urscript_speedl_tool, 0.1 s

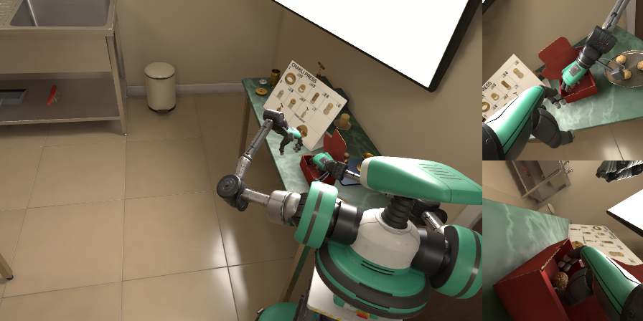R 470 1132 1184, 21 87 44, -54 -27 80, 44, tips 15 17 125, 24 76 125, 7 76 126, -10 40 61, -21 39 55. L 300 988 1130, 0 100 0, -89 0 -46, 54, tips 15 -13 124, 24 -81 125, 6 -82 125, -10 -40 66, -22 -39 59. Base. Camera 1920, 7 68 73, 100 -10 0

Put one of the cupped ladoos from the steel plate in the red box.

speedl(in_tool([0.000, 0.000, 0.000, 0.00, 0.00, 0.00]), a=5) # right
rq_move(135) # right
set_thumb([0.000, 0.000, 0.000]) # right
set_index([0.000, 0.000, 0.000]) # right
set_middle([0.000, 0.000, 0.000]) # right
set_ring([0.000, 0.000, 0.000]) # right
set_little([0.000, 0.000, 0.000]) # right
speedl(in_tool([0.000, 0.000, 0.000, 0.00, 0.00, 0.00]), a=5) # left
rq_move(112) # left
set_thumb([0.000, 0.000, 0.000]) # left
set_index([0.000, 0.000, 0.000]) # left
set_middle([0.000, 0.000, 0.000]) # left
set_ring([0.000, 0.000, 0.000]) # left
set_little([0.000, 0.000, 0.000]) # left
set_base([0.000, 0.000, 0.00])
